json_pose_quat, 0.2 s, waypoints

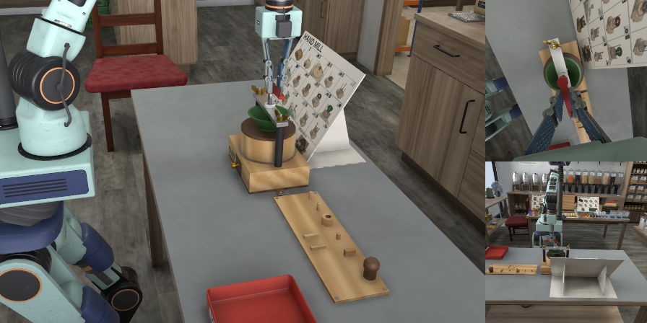R 547 91 1061, 0 0 -100, 100 0 0, 15. Base. Camera 141 -1052 1521, 24 84 -49, 96 -27 2
{"arm": {"position": [0.547, 0.091, 1.061], "rotation": [0.001, -0.709, -0.706, 0.000], "gripper": 0.015}, "base": [0.000, 0.000, 0.000]}

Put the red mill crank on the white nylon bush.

{"arm": {"position": [0.547, 0.091, 1.049], "rotation": [-0.001, -0.710, -0.704, 0.001], "gripper": 0.000}, "base": [0.000, -0.001, 0.000]}
